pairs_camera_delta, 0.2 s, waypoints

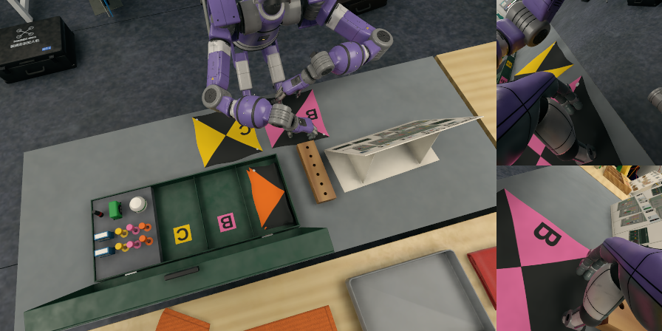R 214 -132 1129, 3 38 93, 98 -19 5, 60, tips 15 9 124, 21 84 125, 4 84 125, -13 85 122. L 177 -302 1197, 1 38 93, 98 -19 7, 60, tips 15 -9 124, 21 -84 125, 4 -84 125, -12 -85 122. Base. Camera 1022, -2 -38 -93

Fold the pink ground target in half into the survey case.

R: position x=+0 y=+0 z=+1 grip=-1 thumb thumb_x=+0 thumb_y=+0 thumb_z=+0 index index_x=+0 index_y=+0 index_z=+0 middle middle_x=+0 middle_y=+0 middle_z=+0 ring ring_x=+0 ring_y=+0 ring_z=+0 | L: position x=+1 y=+1 z=+2 grip=+1 thumb thumb_x=+0 thumb_y=+0 thumb_z=+0 index index_x=+0 index_y=+0 index_z=+0 middle middle_x=+0 middle_y=+0 middle_z=+0 ring ring_x=+0 ring_y=+0 ring_z=+0
